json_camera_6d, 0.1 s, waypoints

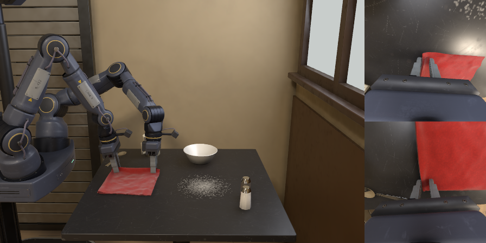R -267 189 1465, 19 92 34, -6 36 -93, 20. L -116 192 1455, -1 99 17, -7 17 -98, 20. Camera 1365, -1 -96 -29
{"right": {"position": [-0.267, 0.189, 1.465], "rotation": [0.980, -0.152, -0.126, -0.065, 0.356, -0.932], "gripper": 0.020}, "left": {"position": [-0.116, 0.192, 1.455], "rotation": [0.998, 0.018, -0.063, -0.065, 0.170, -0.983], "gripper": 0.020}}

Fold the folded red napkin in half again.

{"right": {"position": [-0.265, 0.183, 1.482], "rotation": [0.981, -0.151, -0.124, -0.064, 0.354, -0.933], "gripper": 0.020}, "left": {"position": [-0.114, 0.186, 1.472], "rotation": [0.998, 0.015, -0.062, -0.064, 0.171, -0.983], "gripper": 0.020}}
